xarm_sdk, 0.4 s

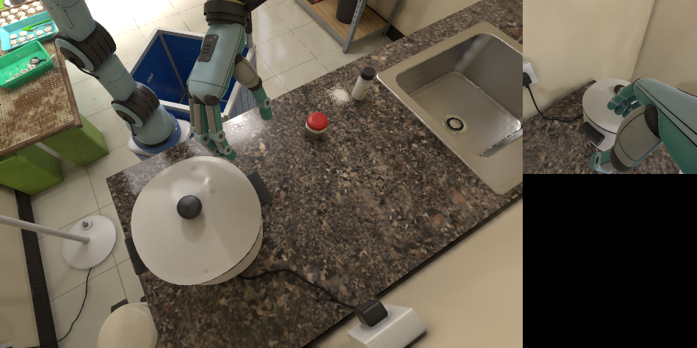R 482 524 281, 20 40 -89, 91 -42 1, 84, tips 18 6 148, 25 108 149, 5 108 149, -15 107 145, -33 108 129. Camera 713 623 649, -39 -13 -91, -26 96 -3
arm.set_servo_cartesian([481.6, 523.8, 280.6, 179.1, -26.8, 65.8])
arm.set_gripper_position(629)
arm.move_thumb(17.8, 5.7, 148.1)
arm.move_index(25.3, 108.2, 149.3)
arm.move_middle(4.9, 107.7, 149.3)
arm.move_ring(-14.6, 106.6, 144.8)
arm.move_little(-33.0, 108.0, 129.1)

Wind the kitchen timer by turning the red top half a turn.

arm.set_servo_cartesian([410.8, 559.8, 248.7, 179.9, -27.2, 85.8])
arm.set_gripper_position(653)
arm.move_thumb(17.9, 3.0, 148.0)
arm.move_index(25.3, 108.6, 149.3)
arm.move_middle(4.9, 108.3, 149.3)
arm.move_ring(-14.6, 109.6, 144.8)
arm.move_little(-33.2, 110.6, 128.2)
